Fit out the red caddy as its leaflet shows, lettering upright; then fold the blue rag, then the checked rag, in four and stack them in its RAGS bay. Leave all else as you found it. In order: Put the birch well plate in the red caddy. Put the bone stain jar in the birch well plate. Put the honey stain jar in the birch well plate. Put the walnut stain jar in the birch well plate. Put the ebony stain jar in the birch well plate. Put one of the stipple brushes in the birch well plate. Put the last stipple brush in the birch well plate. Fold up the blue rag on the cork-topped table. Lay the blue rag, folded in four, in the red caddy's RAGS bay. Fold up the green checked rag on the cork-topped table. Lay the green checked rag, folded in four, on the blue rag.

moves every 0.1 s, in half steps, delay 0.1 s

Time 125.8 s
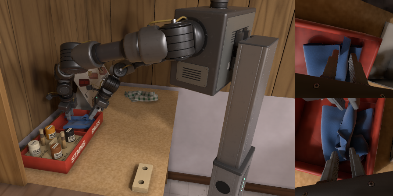C525 R429659524447584488477499597022e517580562 L402660526493595531517470594022e435562459

R559414514e520466582 L515430493500500500505e481444471
R595434527e542484597 L525426497e483444470
R621456537e559500604 L547434507500500500509
R629468542498500499500e566504596 L572452519
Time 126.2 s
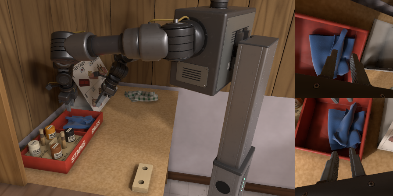C525 R441642527447584488477499597022e522574579 L405646524493595531517470594027e431550452

R631472543e569502588 L591468526498500499507
R631474543e570496580 L596474528
R624478545504494495507e561484570 L598480529501502498507
R613484551511486489500e546468558 L596484534500504500500
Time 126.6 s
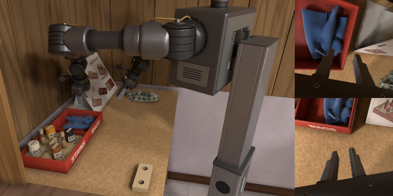C525 R468635536447584488478500597022e536574598 L422638529493595531516471594038e431545452

R596488551518472481522e523438547 L593490542499508502505
R584492555528460472500e492400531 L589498548496512505500
R576494559534452466517e474376518 L581504556495522509500
R573496562535450464500e471374504 L573512566492534514500
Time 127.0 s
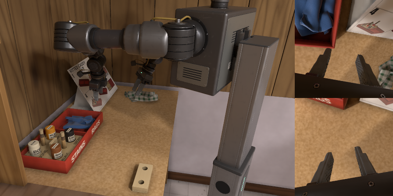C525 R489632546459591490460492591044e542562608 L441635537493595531522472593050e433544462

R573494566535450464515e474382495 L568518575491542518500
R573492568535450464500e472398483 L563522577490544520500
R574492571537448465515e468406471 L562524579490544520500
R571492572537448465500e471420470 L558524578491542518500
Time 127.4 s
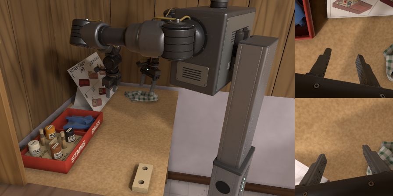C525 R503631560483598503429485568073e537539608 L455639552489596527549481585050e443545482

R567490570536450467515e473442469 L552520571492538516500
R564488567534450466500e466446455 L546518564494536517500
R558488561531456469508e469458458 L539516555494530515500
R547490550527464474500 L532512544496524511500
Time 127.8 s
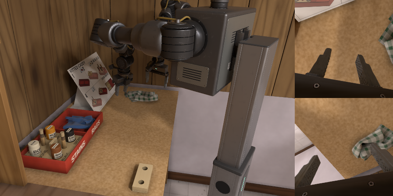C525 R518630574500597525407491535102e532526602 L466644567485596524573494568050e458547500

R532494534519476484500 L522508527497516507500
R513496516510488491500 L510502514
hold
hold
